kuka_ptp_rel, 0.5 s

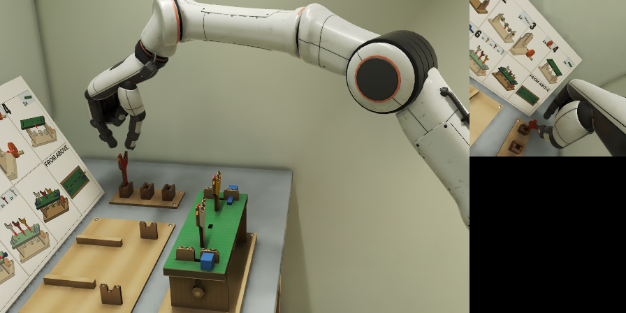R joints 21 39 52 -4 61 -48, 823 -236 134, 4 -14 -99, 100 8 2, 5, tips 21 47 176, 22 86 178, 9 62 105, -14 57 94, -30 56 84. Torso joints 316. Base. Camera 301 630 534, 27 -87 -41, -96 -29 -1

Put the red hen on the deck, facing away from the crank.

PTP_REL {A1 0.00, A2 -0.29, A3 0.76, A4 0.25, A5 -0.55, A6 0.04}
GRIP(5.3)
